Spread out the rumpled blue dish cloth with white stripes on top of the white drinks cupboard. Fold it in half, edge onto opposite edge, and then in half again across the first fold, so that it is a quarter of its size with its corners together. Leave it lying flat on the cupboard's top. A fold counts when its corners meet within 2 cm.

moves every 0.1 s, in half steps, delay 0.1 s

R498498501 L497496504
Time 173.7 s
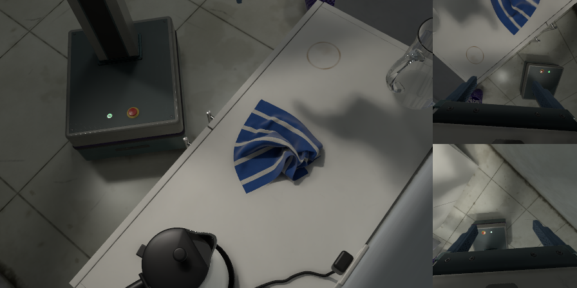C565 R326727358500600500401500489110e316701444 L510699427500600500401500489110e532624512

R498502501 L497500504
R498510501e501510497 L497508504e498516501
R499522503e502524499 L498520505e500524500
R499536503e502540499 L500534504e502534499
R498548501e502548499 L499546503e498560501
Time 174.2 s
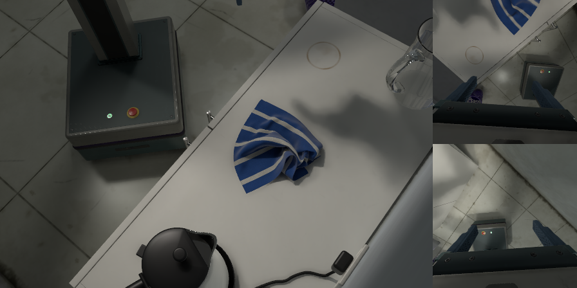C565 R326730358500600500401500489110e316702443 L510701427500600500401500489110e531627513

R498560501e500554500 L499558503e494586505
R498560501e500554500 L497560504e494588505
R497560504e501554502 L497560504e494584505
R497554504e500554500 L499552503e496570502
R497554504e500554500 L497550504e498566501
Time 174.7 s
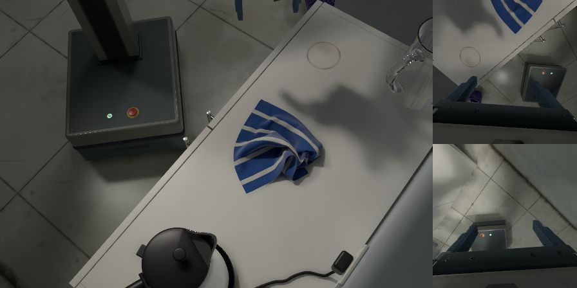C565 R326742358500600500401500489110e316713444 L510714427500600500401500489110e531641513

R498550501e501552497 L497546504e500556500
R498550501e501552497 L497548504e498558501
R498550501e501552497 L499550503e498560501
R498552501e501552497 L499552503e498562501
R498552501e501552497 L499550503e498562501
